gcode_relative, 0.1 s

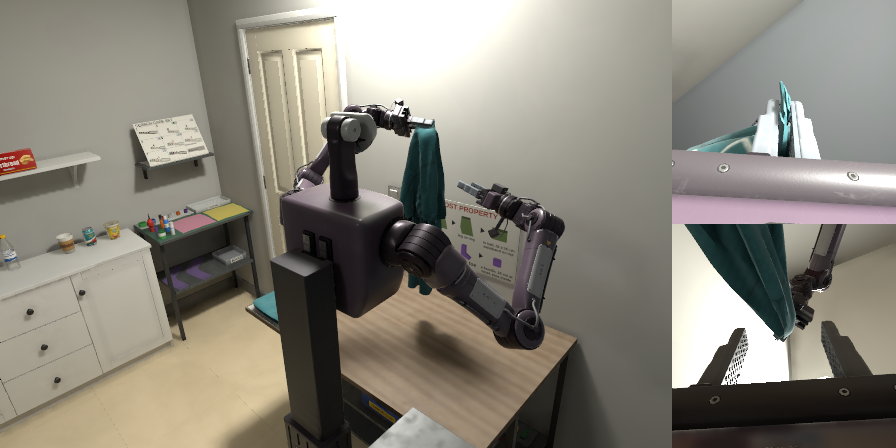R 495 -96 662, 12 96 23, -95 4 31, 66. L 572 97 819, 25 -96 -9, -60 -23 76, 8. Base. Camera -675 -740 1100, 63 67 -39, 71 -70 -7

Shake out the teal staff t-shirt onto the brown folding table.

T1 G91 G1 X0.9 Y5.3 Z4.2 A-1.2 B-2.7 C0.3 S65.7
T2 G91 G1 X0.1 Y0.8 Z0.0 A0.4 B0.3 C-2.1 S5.1
